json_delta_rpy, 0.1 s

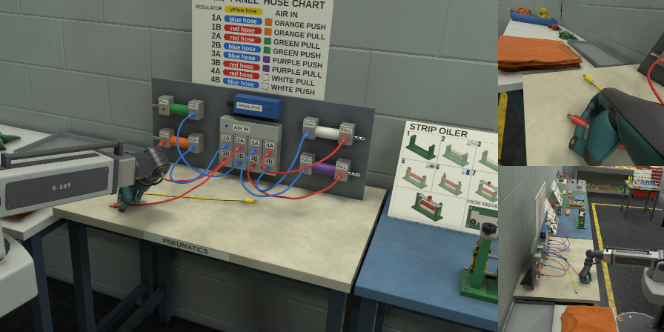R 551 74 -6, -35 21 -91, 62 78 -6, 0, tips 19 35 102, 19 58 102, 7 35 84, -8 30 76, -17 32 68. Base. Camera -445 -954 719, 80 47 -38, 52 -85 4

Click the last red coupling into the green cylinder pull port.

{"arm": {"thumb": {"thumb_x": 0.3, "thumb_y": 1.6, "thumb_z": -1.3}, "index": {"index_x": 1.1, "index_y": -1.8, "index_z": -1.2}, "middle": {"middle_x": 0.0, "middle_y": -0.7, "middle_z": -1.4}, "ring": {"ring_x": 0.1, "ring_y": -0.7, "ring_z": -2.2}, "little": {"little_x": 0.5, "little_y": -0.3, "little_z": -2.6}}}
